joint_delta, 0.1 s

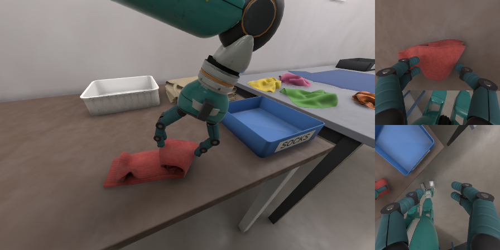R joints 114 86 -95 108 -68 86 -37, 415 -316 281, 0 1 -100, -20 -98 -1, 55, tips 0 -37 145, 12 35 147, -12 35 147. L joints 93 25 -91 90 -94 93 -2, 399 55 58, -2 38 -93, 5 -92 -38, 70, tips 0 44 146, 12 -43 147, -12 -43 147. Torso joints 484. Base. Head 8 35. Camera 195 12 258, 81 11 -57, 14 -99 0

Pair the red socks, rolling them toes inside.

R500500500500500500500501t500500500i500500500m500500500 L495478486479493506503499t500500500i500500500m500500500 B500500500
